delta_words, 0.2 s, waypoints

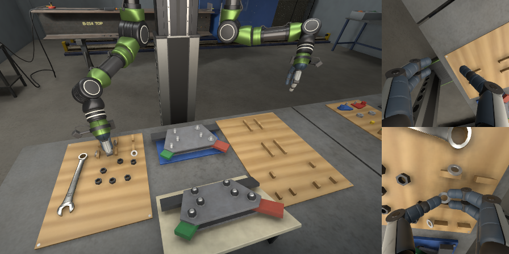R -295 520 474, 0 100 0, -51 0 86, 10, tips 0 -15 129, 12 12 131, -12 12 131. L 491 373 791, 0 100 1, -31 0 -95, 55, tips 0 37 146, 12 -35 146, -12 -36 146. Base. Camera 537, 2 63 77, 100 -4 0

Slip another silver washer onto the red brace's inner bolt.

R right 17 up 44 away 3 ccw 3 close 10t500507496i500493496m500493496 L right 0 tipaway 0 open 1i500500500m500500500 B500500500
